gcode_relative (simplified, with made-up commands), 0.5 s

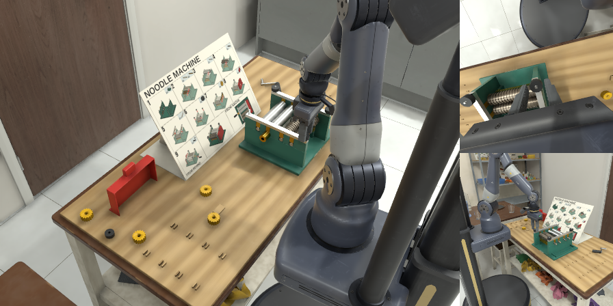R 259 -254 909, 0 0 -100, 5 100 0, 35. Base. Camera -36 744 1791, 35 -64 -69, -87 -49 1

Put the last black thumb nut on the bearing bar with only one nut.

G91 G1 X13.2 Y19.9 Z38.2 A-0.1 B-0.1 C9.3 S43.6
